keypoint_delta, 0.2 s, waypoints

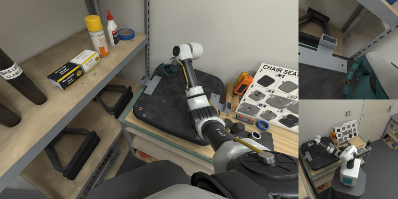R 115 508 599, -1 100 0, -70 0 72, 6, tips 17 29 107, 19 56 109, 7 45 65, -10 42 58, -22 41 52. Base. Head -20 50. Camera 677, 0 78 63, 100 0 0

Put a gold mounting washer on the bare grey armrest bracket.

R470513528497499502509500497t499503498i501495497m500500500r500501500l500500500 B500500500
